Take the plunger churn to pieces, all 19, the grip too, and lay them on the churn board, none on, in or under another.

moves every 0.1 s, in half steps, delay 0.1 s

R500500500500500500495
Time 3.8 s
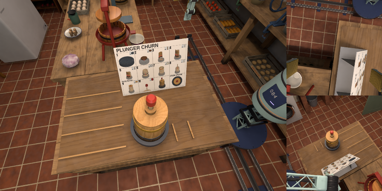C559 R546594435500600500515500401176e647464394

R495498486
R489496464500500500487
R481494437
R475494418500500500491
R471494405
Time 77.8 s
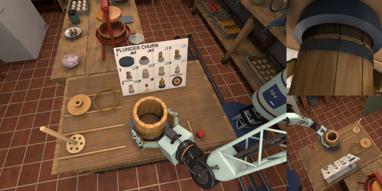C559 R501664311446551567422499437176e605525288

R500510500
R500506500
hold
hold
hold
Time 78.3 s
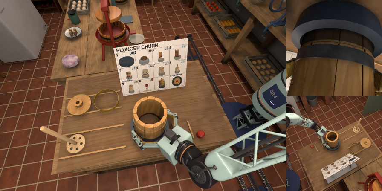C559 R501667311446550567422500437176e604526287

R500500500500500500460
R500500500500500500460
R500500500500500500460
R500500500500500500460
R500500500500500500490
R500500500500500500490
R500500500500500500490
hold
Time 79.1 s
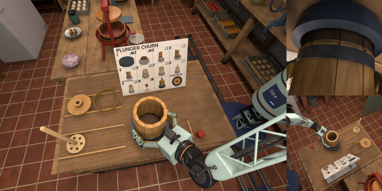C559 R501667311446550567422500437167e604526288

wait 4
R500496500
R500494500
R499494499
R499496499
hold
hold
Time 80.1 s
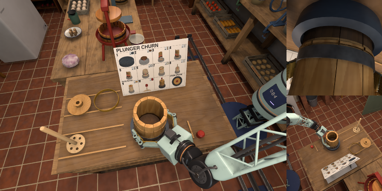C559 R501666311446551567422500437167e604526288

hold
R501492499
R501482499
R500472500
R500466500
R500462500
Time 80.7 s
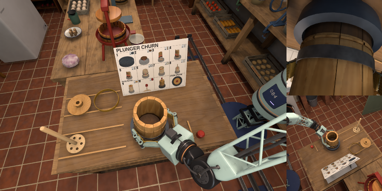C559 R501663311445550567422499437167e605523288

R500462500
R499466501
R499464501
R500464500
R500466500
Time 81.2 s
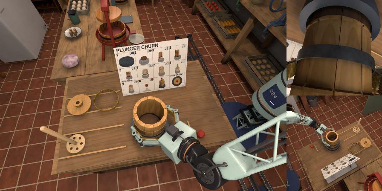C559 R501654311446551567422500437167e609516290

R500472500
R500478500
R500488500
hold
R500500500503500500500
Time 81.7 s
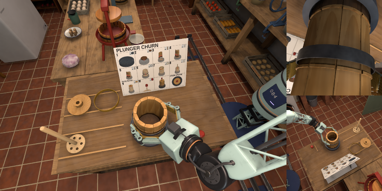C559 R501646311446551567422499437167e611512292

hold
hold
R500496500
R500492500
R500488500
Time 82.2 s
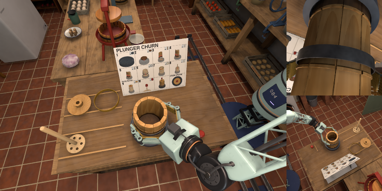C559 R501646311446550568422500437167e611512291

R501484501
R501482501
R500480500
R500482500
R500482500
